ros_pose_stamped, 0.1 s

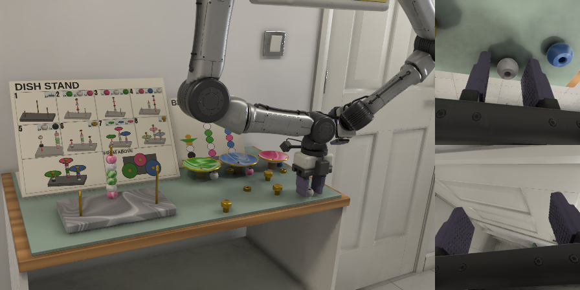R 249 -343 925, 83 -30 -47, 44 -16 88, 94. L -21 -23 848, 0 0 -100, 1 -100 0, 40. Base. Camera -898 745 1304, 84 -46 -29, -46 -88 5
right_pose: {position: {x: 0.2489, y: -0.3435, z: 0.9252}, orientation: {x: 0.701, y: 0.493, z: 0.297, w: 0.421}}
right_gripper: {position: 0.0940}
left_pose: {position: {x: -0.0211, y: -0.0229, z: 0.8478}, orientation: {x: -1.000, y: -0.003, z: 0.000, w: 0.000}}
left_gripper: {position: 0.0402}
base: {forward: 0.0000, left: 0.0000, turn_left: 0.000}

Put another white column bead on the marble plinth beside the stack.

right_pose: {position: {x: 0.2493, y: -0.3436, z: 0.9250}, orientation: {x: 0.701, y: 0.493, z: 0.297, w: 0.421}}
left_pose: {position: {x: -0.0209, y: -0.0233, z: 0.8430}, orientation: {x: -1.000, y: -0.003, z: 0.000, w: -0.001}}
base: {forward: 0.0000, left: -0.0002, turn_left: 0.000}
